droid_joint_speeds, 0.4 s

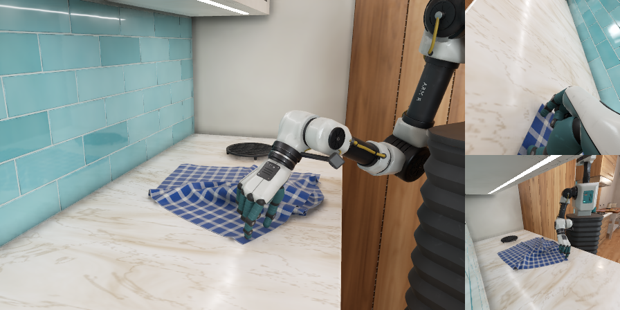R joints -4 13 118 14 -74 -17, 424 -281 16, 9 -18 -98, 94 34 2, 33, tips 14 13 124, 15 78 125, 6 43 75, -10 40 66, -22 39 59. Torso joints 459. Camera 825 321 376, -47 -84 -27, -87 49 0

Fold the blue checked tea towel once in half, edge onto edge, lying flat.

[0.02, 0.00, 0.04, 0.00, -0.06, 0.01, 0.71, 0.001, 0.005, 0.000, 0.000, -0.003, 0.000, 0.000, 0.000, 0.000, 0.000, 0.000, 0.000, 0.000, 0.000, 0.000, 0.000]
